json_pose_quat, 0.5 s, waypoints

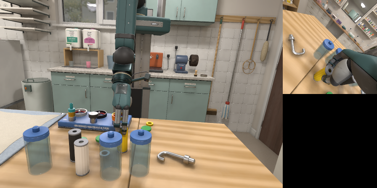R 652 -44 83, 0 0 -100, 99 -10 0, 28, tips 16 24 124, 21 67 125, 4 67 125. Base. Camera 1137 -35 325, -96 9 -26, 8 100 5
{"arm": {"position": [0.652, -0.044, 0.083], "rotation": [0.002, -0.743, -0.670, 0.001], "gripper": 0.028, "thumb": [0.016, 0.024, 0.124], "index": [0.021, 0.067, 0.125], "middle": [0.004, 0.067, 0.125]}, "base": [0.000, 0.000, 0.000]}

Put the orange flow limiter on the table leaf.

{"arm": {"position": [0.652, -0.044, 0.095], "rotation": [0.002, -0.744, -0.668, 0.002], "gripper": 0.050, "thumb": [0.016, 0.014, 0.124], "index": [0.021, 0.079, 0.125], "middle": [0.004, 0.079, 0.125]}}
